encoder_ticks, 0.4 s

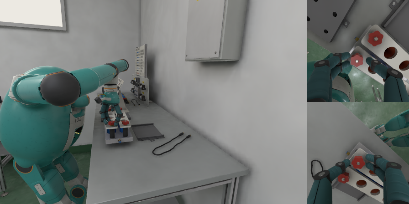R joints 94 66 -59 128 102 -96 -65, 357 -153 127, 0 0 -100, -85 52 0, 36, tips 0 -27 145, 12 26 146, -12 27 147. L joints 113 59 -74 137 -73 83 64, 285 92 128, 0 0 -100, 78 -62 0, 37, tips 0 28 145, 12 -26 146, -12 -26 146. Torso joints 456. Base. Camera 538 -879 390, 2 98 -22, 100 -1 2
3122,2804,1382,3506,3208,957,1314,36,0,-27,145,12,26,146,-12,27,147,3334,2720,1206,3612,1217,2997,2776,37,0,28,145,12,-26,146,-12,-26,146,456,0,0,2048

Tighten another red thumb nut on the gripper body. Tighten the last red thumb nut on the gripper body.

3101,2793,1413,3508,3199,934,756,36,0,-27,145,12,26,146,-12,27,147,3383,2729,1153,3611,1231,2959,3312,37,0,28,145,12,-26,146,-12,-26,146,456,0,0,2048
